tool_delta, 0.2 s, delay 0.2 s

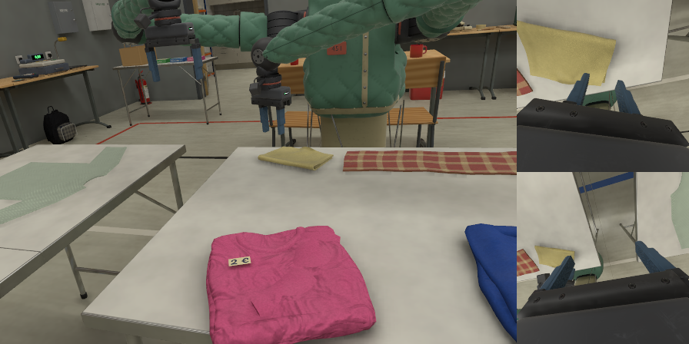R -216 114 956, 0 100 0, -96 0 27, 110. L 17 299 1040, 1 100 0, -74 0 67, 48. Camera 1100, -3 38 92, 100 9 0

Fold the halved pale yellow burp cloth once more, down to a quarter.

R500500500 L508501535504501499500
